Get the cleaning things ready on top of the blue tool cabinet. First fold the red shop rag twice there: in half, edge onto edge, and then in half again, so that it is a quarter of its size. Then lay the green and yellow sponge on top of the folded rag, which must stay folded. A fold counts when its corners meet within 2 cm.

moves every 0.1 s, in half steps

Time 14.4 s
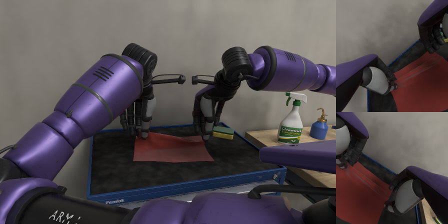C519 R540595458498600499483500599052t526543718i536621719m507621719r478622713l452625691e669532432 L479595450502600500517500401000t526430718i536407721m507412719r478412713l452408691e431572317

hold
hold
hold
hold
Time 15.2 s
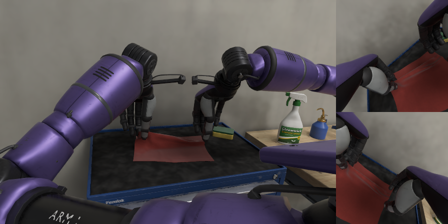C519 R540595458498600499483500599052t526543718i536621719m507621719r478622713l452625691e669532432 L479595450502600500517500401000t526430718i536407721m507412719r478412713l452408691e431572317

hold
hold
hold
hold
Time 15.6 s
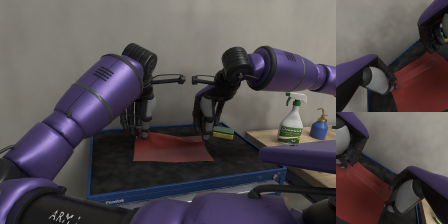C519 R540595458498600499483500599052t526543718i536621719m507621719r478622713l452625691e669532432 L479595450502600500517500401000t526430718i536407721m507412719r478412713l452408691e431572317

hold
hold
hold
hold
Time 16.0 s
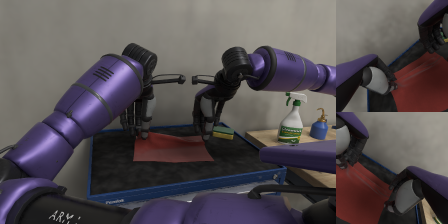C519 R540595458498600499483500599052t526543718i536621719m507621719r478622713l452625691e669532432 L479595450502600500517500401000t526430718i536407721m507412719r478412713l452408691e431572317

hold
hold
hold
hold
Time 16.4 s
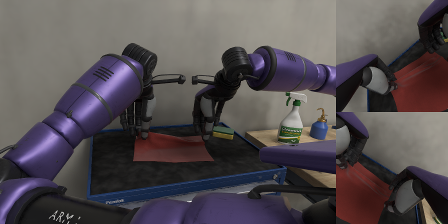C519 R540595458498600499483500599052t526543718i536621719m507621719r478622713l452625691e669532432 L479595450502600500517500401000t526430718i536407721m507412719r478412713l452408691e431572317

hold
hold
hold
hold
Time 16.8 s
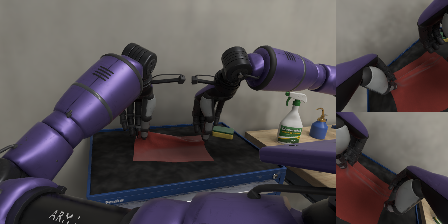C519 R540595458498600499483500599052t526543718i536621719m507621719r478622713l452625691e669532432 L479595450502600500517500401000t526430718i536407721m507412719r478412713l452408691e431572317

hold
hold
hold
hold
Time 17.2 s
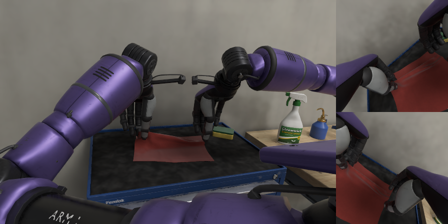C519 R540595458498600499483500599052t526543718i536621719m507621719r478622713l452625691e669532432 L479595450502600500517500401000t526430718i536407721m507412719r478412713l452408691e431572317

hold
hold
hold
hold
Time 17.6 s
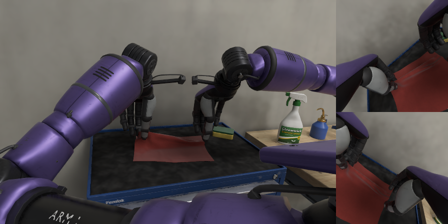C519 R540595458498600499483500599052t526543718i536621719m507621719r478622713l452625691e669532432 L479595450502600500517500401000t526430718i536407721m507412719r478412713l452408691e431572317

hold
hold
hold
hold
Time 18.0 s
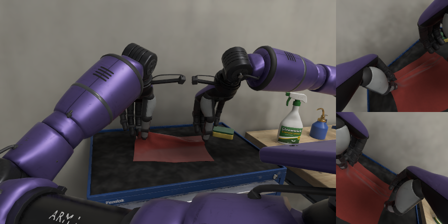C519 R540595458498600499483500599052t526543718i536621719m507621719r478622713l452625691e669532432 L479595450502600500517500401000t526430718i536407721m507412719r478412713l452408691e431572317

hold
hold
hold
hold
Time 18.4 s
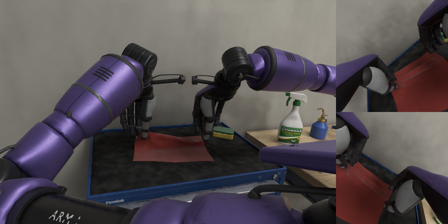C519 R540595458498600499483500599052t526543718i536621719m507621719r478622713l452625691e669532432 L479595450502600500517500401000t526430718i536407721m507412719r478412713l452408691e431572317

hold
hold
hold
hold
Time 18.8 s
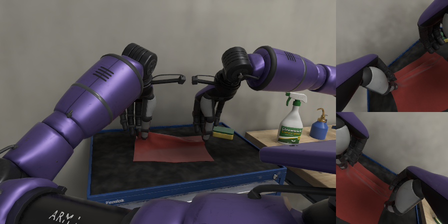C519 R540595458498600499483500599052t526543718i536621719m507621719r478622713l452625691e669532432 L479595450502600500517500401000t526430718i536407721m507412719r478412713l452408691e431572317

hold
hold
hold
hold
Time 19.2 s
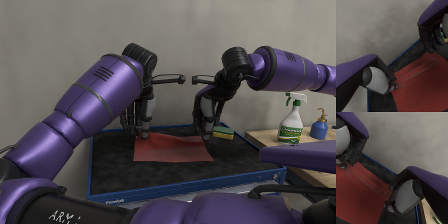C519 R540595458498600499483500599052t526543718i536621719m507621719r478622713l452625691e669532432 L479595450502600500517500401000t526430718i536407721m507412719r478412713l452408691e431572317

hold
R498510505
R496522512
R497532514
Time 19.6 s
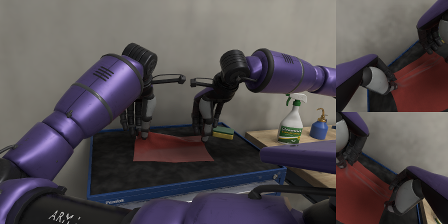C519 R539598460499600499483501599052t526543718i536621719m507621719r478622713l452625691e669533432 L479595450502600500517500401000t526430718i536407721m507412719r478412713l452408691e431572317

R497532510
R499526503
R501520497
R501514497
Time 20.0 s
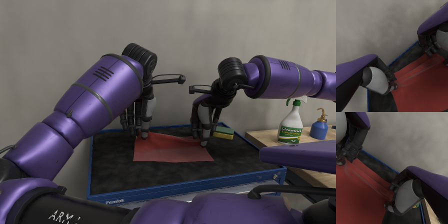C519 R539604461499600499483501599052t526543718i536621719m507621719r478622713l452625691e668536432 L479595450502600500517500401000t526430718i536407721m507412719r478412713l452408691e431572317

R501508497
R501504497
hold
hold
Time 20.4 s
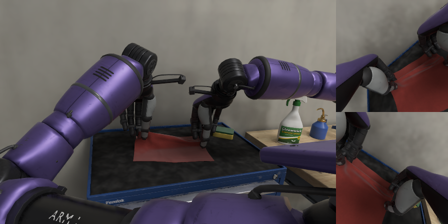C519 R539604461498600499483501599052t526542718i536621719m507621719r478622713l452625691e669536432 L479595449502600500517500401000t526430718i536407721m507412719r478412713l452408691e431572317

Rt500495500i500506501m500506501r500505500l500505500
R500504500t500485500i501516501m499517501r500513500l500514500
R501504502500498500500t501473500i501527500m499525501r500517500l501516500
R501504502t501465498i500536498m500536499r500519501l500525500
